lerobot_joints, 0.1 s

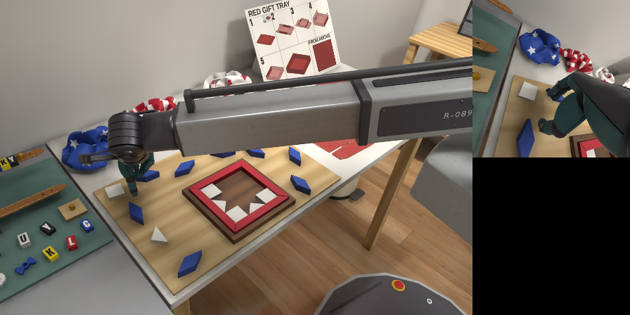R joints -61 80 292 -33 -75 84, 512 652 859, -7 0 -100, 96 -28 -7, 50, tips 15 15 122, 23 81 123, 6 80 123, -9 32 78, -18 33 70. Torso joints 701. Base. Camera -167 784 1492, 66 -40 -64, -49 -87 4
{"j1.pos": -61.1, "j2.pos": 80.0, "j3.pos": 291.8, "j4.pos": -33.4, "j5.pos": -75.5, "j6.pos": 84.2, "grip.pos": 54, "thumb_x.pos": 15.1, "thumb_y.pos": 15.0, "thumb_z.pos": 122.0, "index_x.pos": 23.4, "index_y.pos": 80.5, "index_z.pos": 123.1, "middle_x.pos": 6.1, "middle_y.pos": 80.0, "middle_z.pos": 122.8, "ring_x.pos": -8.6, "ring_y.pos": 31.8, "ring_z.pos": 78.4, "little_x.pos": -18.0, "little_y.pos": 32.6, "little_z.pos": 70.4, "t1.pos": 701.2, "forward.pos": 0.0, "left.pos": 0.0, "turn_left.pos": 0.0}

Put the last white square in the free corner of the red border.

{"j1.pos": -60.8, "j2.pos": 78.7, "j3.pos": 312.6, "j4.pos": -36.5, "j5.pos": -64.7, "j6.pos": 74.1, "grip.pos": 54, "thumb_x.pos": 15.1, "thumb_y.pos": 14.3, "thumb_z.pos": 122.0, "index_x.pos": 23.4, "index_y.pos": 80.7, "index_z.pos": 123.1, "middle_x.pos": 6.0, "middle_y.pos": 80.0, "middle_z.pos": 122.8, "ring_x.pos": -8.9, "ring_y.pos": 31.5, "ring_z.pos": 77.3, "little_x.pos": -17.7, "little_y.pos": 32.7, "little_z.pos": 70.9, "t1.pos": 701.3, "forward.pos": 0.0, "left.pos": 0.0, "turn_left.pos": 0.0}
